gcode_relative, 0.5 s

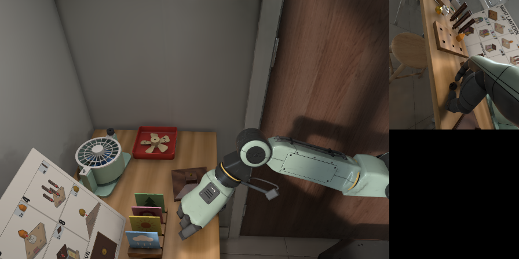R 743 8 759, 19 -20 -96, 71 70 -1, 20, tips 22 29 129, 23 83 131, 8 52 89, -13 49 80. Base. Camera 735 410 1426, 3 -76 -65, -100 -4 0

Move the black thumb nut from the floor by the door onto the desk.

G91 G1 X-1.5 Y1.2 Z-2.8 A10.4 B10.2 C1.2 S19.8
